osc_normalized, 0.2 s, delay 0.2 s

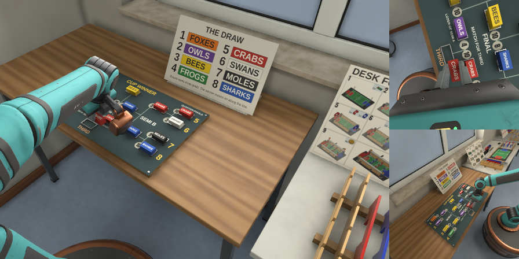R 380 365 874, -5 41 -91, 99 13 0, 23. Camera 108 -400 1556, 49 51 -71, 72 -69 0

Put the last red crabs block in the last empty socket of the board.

[-0.003, 0.003, -0.063, 0.000, 0.000, 0.000, 0.99]
